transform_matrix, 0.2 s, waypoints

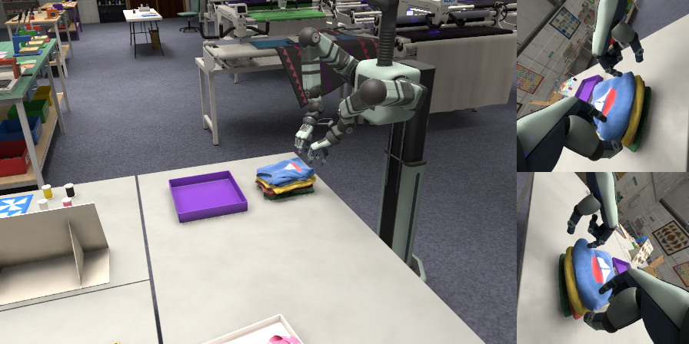R 389 -56 127, 10 0 -99, 82 57 9, 22, tips 12 15 104, 13 64 106, 5 36 62, -9 33 56. L 389 73 129, 9 0 -100, -85 52 -8, 23, tips 13 -15 105, 13 -64 105, 5 -37 62, -8 -34 55. Base. Camera 1155 1560 893, -29 -85 -44, -94 34 -3
right matrix: -0.570 0.815 0.101 0.389 0.820 0.572 0.004 -0.056 -0.055 0.085 -0.995 0.127; gripper: 0.022; thumb: 0.012 0.015 0.104; index: 0.013 0.064 0.106; middle: 0.005 0.036 0.062; ring: -0.009 0.033 0.056
left matrix: -0.515 -0.852 0.095 0.389 -0.856 0.517 -0.002 0.073 -0.047 -0.082 -0.995 0.129; gripper: 0.023; thumb: 0.013 -0.015 0.105; index: 0.013 -0.064 0.105; middle: 0.005 -0.037 0.062; ring: -0.008 -0.034 0.055
base: 0.000 0.000 0.000

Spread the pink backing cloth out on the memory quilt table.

right matrix: -0.541 0.838 0.065 0.390 0.840 0.542 0.002 -0.060 -0.034 0.056 -0.998 0.139; thumb: 0.013 0.015 0.104; index: 0.013 0.064 0.105; middle: 0.005 0.037 0.062; ring: -0.009 0.034 0.055
left matrix: -0.492 -0.868 0.059 0.390 -0.870 0.493 0.000 0.076 -0.030 -0.051 -0.998 0.141; thumb: 0.013 -0.014 0.104; middle: 0.005 -0.036 0.062
